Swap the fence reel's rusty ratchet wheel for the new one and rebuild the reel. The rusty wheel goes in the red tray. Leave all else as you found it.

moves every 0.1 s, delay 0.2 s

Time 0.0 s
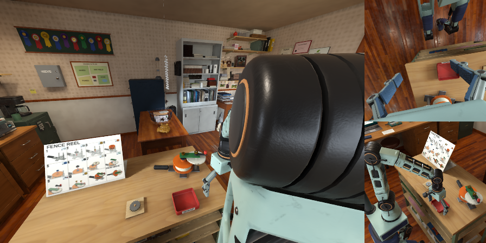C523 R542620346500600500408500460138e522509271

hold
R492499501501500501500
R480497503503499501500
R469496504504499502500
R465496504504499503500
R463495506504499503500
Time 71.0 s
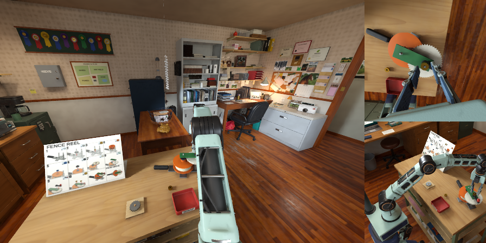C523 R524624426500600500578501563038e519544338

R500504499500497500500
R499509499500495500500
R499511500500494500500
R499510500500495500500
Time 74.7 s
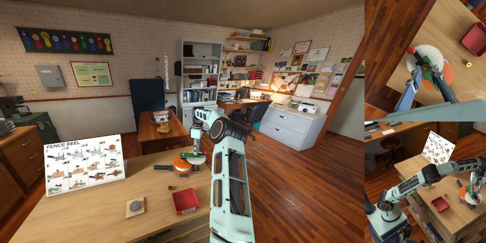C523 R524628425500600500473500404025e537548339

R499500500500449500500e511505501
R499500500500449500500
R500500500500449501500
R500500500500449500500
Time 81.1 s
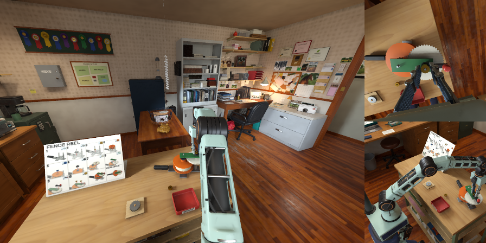C523 R524628426500600500597500525026e523545339

hold
hold
hold
R501500500500479500500
R501500500500458500500
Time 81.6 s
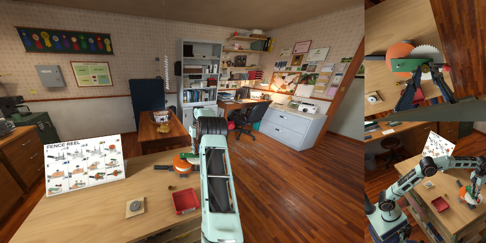C523 R524628426500600500597500525026e523545339

R501500500500450500500
R501500500500449500500
R501500500500448500500
R501500500500448500500e512501500
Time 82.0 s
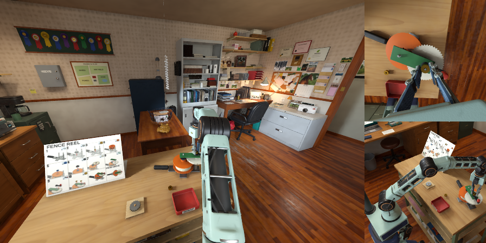C523 R524628425500600500567500574026e526545339

R501500500500448500500
R501500501500449500500
R501500501500449500500
R502500501500449500500
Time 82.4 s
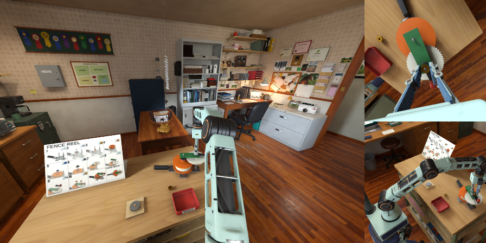C523 R524628425500600500505500600026e529545339

R501500501500449500500
R501500501500449500500e512504501
R501500502500449500500
R501500502500448500500
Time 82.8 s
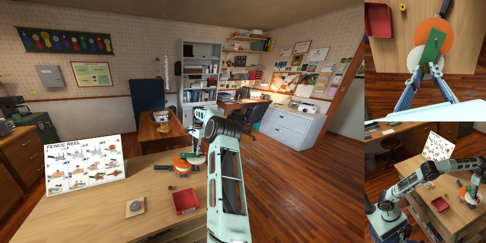C523 R524628425500600500435500576026e533546339

R501500502500449500500
R501500502500449500500
R500500502501448500500
R500500502501449500500
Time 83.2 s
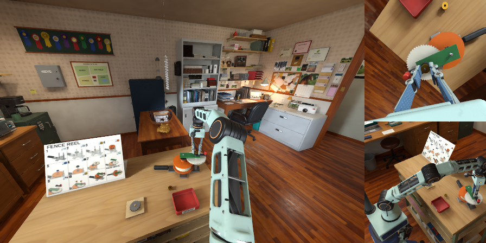C523 R524628425500600499400500510026e537548339

R500500502500449500500e510507502
R500500502500448500500e511508502
R499500502501449501500
R499500502501449501500
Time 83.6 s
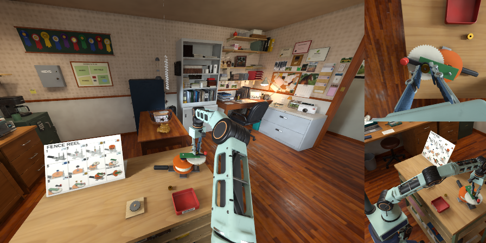C523 R525628425501600499422500437026e540550340

R499500502500449500500
R499500501500449500500
R499500501500448501500
R499500501500448501500e509508502
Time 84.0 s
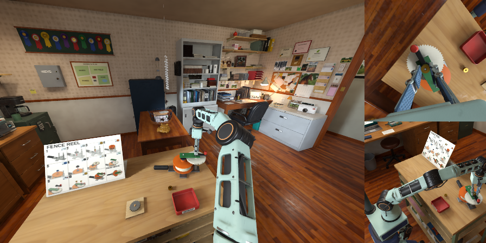C523 R525628425501600500486500401026e543552340

R499500501500449500500e509508502
R499500500500449500500e507507501
R499500500500449500500
R499500500500452500500
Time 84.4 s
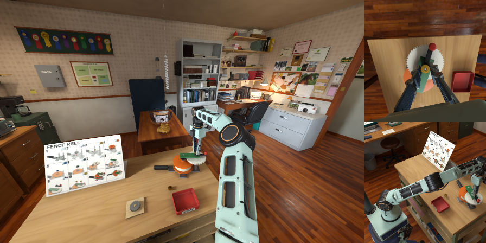C523 R524628426500600500560500420026e547555341

R500500500500470500500
hold
hold
hold
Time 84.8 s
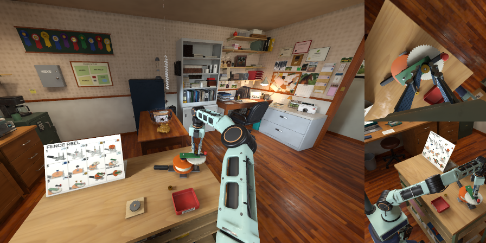C523 R524628426500600500596500472026e548556341

R500500500500500500514
R500500500500500500512
hold
hold
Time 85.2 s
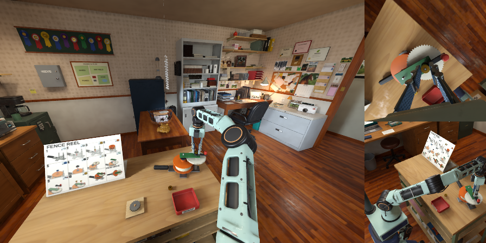C523 R524628426500600500596500473031e549556341

R500500500500511500500
R500500500500532500500
R500500500500546500500
R500500499500550500500e496496499
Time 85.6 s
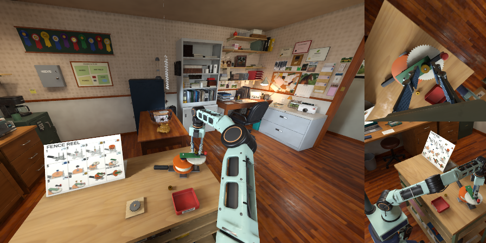C523 R524628426500600500592500460038e548556341

R500500499500551500500e496496499
R500500500500552500500e495495499
R499500501500551500500
R500500500500551500500
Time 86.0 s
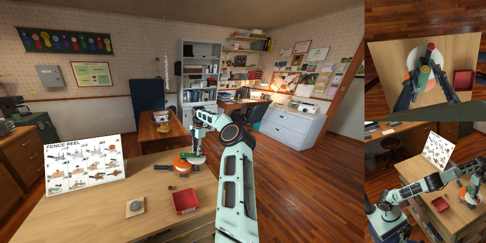C523 R524628425500600500540500408038e546554340

R500499500500551500500
R500499500500551500500
R500500500500551500500
R500500500500551500500
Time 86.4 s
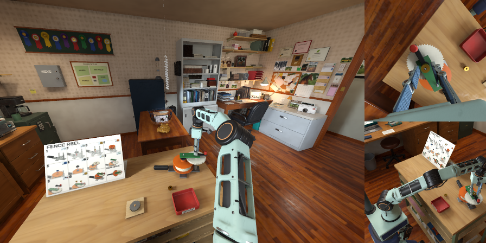C523 R524628426500600500465500406038e543551340

R500500500500552500500e495496499
R500500500500551500500e496497499
R500501500500551500500
R500500500500551500500
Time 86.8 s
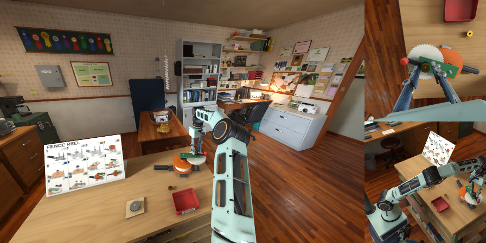C523 R524628425500600500410500457038e540549339

R500500500500551500500
R500500500500551500500
R500500500500551500500
R500500500500551500500
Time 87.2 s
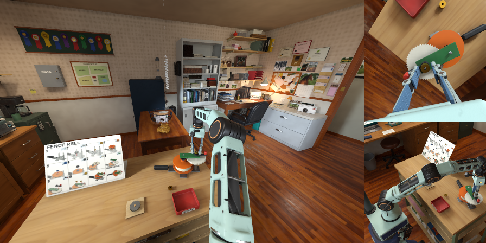C523 R524628425500600500405500532038e536547339

R500500500500551500500e494498499
R500500500500551500500e494498499
R501500500500551500500e492498499
R500500500500551500500e491497499
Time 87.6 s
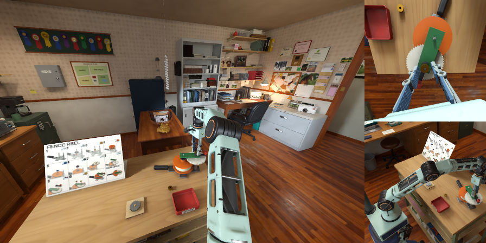C523 R524628425500600500454500589038e532546339

R500499500500551500500e491498500
R500499500500551500500e491498500
R500500500500551500500e491498500
R500500500500551499500e491499500
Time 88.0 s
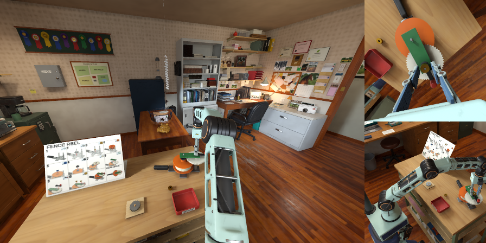C523 R524628425500600500538500593038e528545338

R500500500500551499500
R500500500500551500500
R500500500500540500500
R500501500500519500500
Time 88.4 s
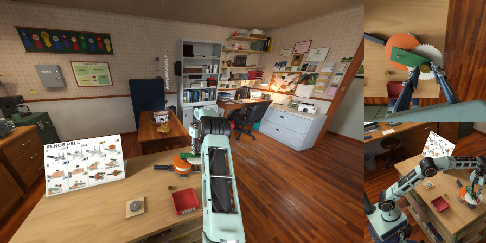C523 R524628425500600500587500549038e525544338

R500501500500505500500
R501500500
hold
hold
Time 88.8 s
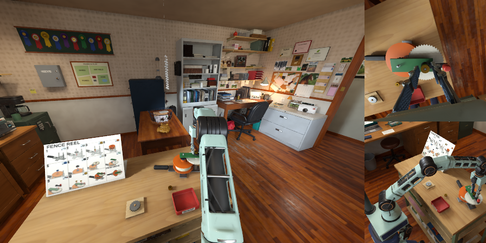C523 R524628425500600500597500524038e523544339

R500500500500500500476
hold
hold
hold
hold
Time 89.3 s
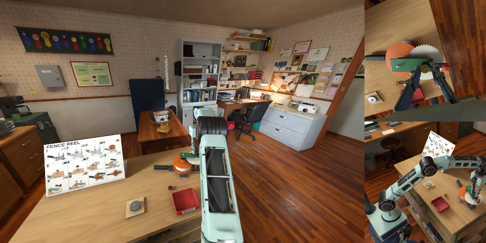C523 R524628425500600500597500524025e523544339

hold
hold
hold
R501500500500478500500
R501500500500457500500
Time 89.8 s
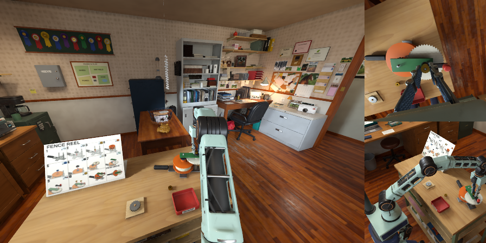C523 R524628425500600500597500524024e523544339

R501500500500449500500
R501500500500449500500
R501500500500449500500e512501500
R501500500500449500500e513501500
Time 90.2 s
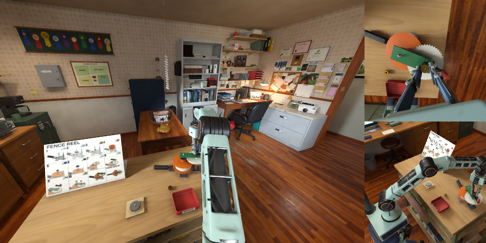C523 R524628425500600500566500575024e526545339

R501500500500448500500
R501500501500448500500
R501500501500448500500
R501500501500449500500
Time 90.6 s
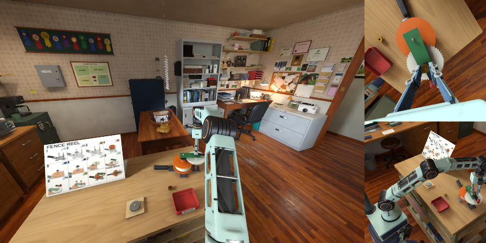C523 R524628425500600500506500600024e529545339

R501500501500449500500
R501500501500449500500e512504501
R501500501500448500500
R500500501500449501500
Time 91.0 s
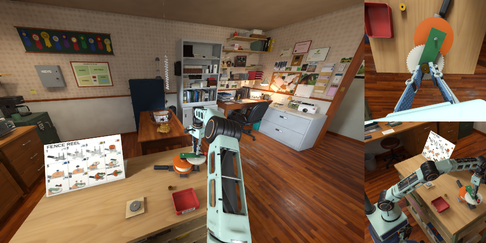C523 R524628425500600500435500576024e533546339

R500499501500448500500
R500499501500448500500
R500499501500448501500
R500499501500449501500
